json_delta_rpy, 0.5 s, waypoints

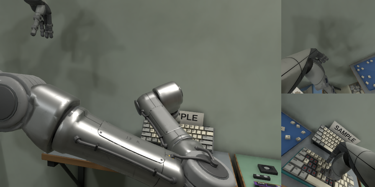R 491 -558 68, 0 0 -100, 97 -23 0, 10, tips 15 32 134, 16 69 135, 7 48 80, -11 44 71. L 583 -67 442, 0 0 -100, -100 0 0, 104, tips 9 10 133, 25 -112 135, 6 -113 135, -11 -113 131. Base. Camera -398 -495 407, 98 4 -17, 5 -100 6

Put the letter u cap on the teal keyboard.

{"right": {"position": {"x": 77.6, "y": 169.1, "z": -0.7}, "rotation": {"roll": 0.1, "pitch": 0.4, "yaw": -28.7}, "grip": 0.11, "thumb": {"thumb_x": 0.2, "thumb_y": 0.4, "thumb_z": 0.1}, "index": {"index_x": -0.7, "index_y": 1.1, "index_z": 0.6}, "middle": {"middle_x": -0.1, "middle_y": -0.1, "middle_z": 0.0}, "ring": {"ring_x": 0.0, "ring_y": 0.0, "ring_z": 0.1}}, "left": {"position": {"x": 1.1, "y": 0.1, "z": -0.6}, "rotation": {"roll": 0.0, "pitch": 0.1, "yaw": 0.0}}, "base": {"forward": -0.1, "left": 0.1, "turn_left": 0.0}}
